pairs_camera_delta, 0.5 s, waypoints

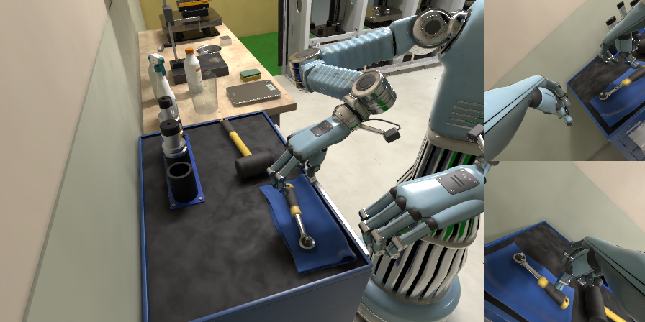R 129 49 685, 4 78 62, -95 22 -22, 53, tips 16 55 128, 26 125 127, 7 124 127, -9 63 71, -21 60 62. L 244 121 497, -2 78 62, 99 -8 13, 24, tips 16 -69 126, 25 -109 127, 6 -109 127, -11 -110 123, -27 -113 106. Camera 579, -7 -77 -63

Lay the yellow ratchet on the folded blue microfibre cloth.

R: position x=+2 y=-69 z=-13 rotation rx=+0.5 ry=+0.0 rz=-0.2 grip=+1 thumb thumb_x=-1 thumb_y=-1 thumb_z=+0 index index_x=+0 index_y=+0 index_z=+0 middle middle_x=+0 middle_y=+1 middle_z=+0 ring ring_x=+0 ring_y=+0 ring_z=+0 little little_x=+1 little_y=+0 little_z=+1 | L: position x=+0 y=+0 z=+0 grip=+1 thumb thumb_x=+0 thumb_y=+1 thumb_z=+0 index index_x=+0 index_y=+0 index_z=+0 middle middle_x=+0 middle_y=+0 middle_z=+0 ring ring_x=+0 ring_y=+1 ring_z=+0 little little_x=+0 little_y=+1 little_z=+0
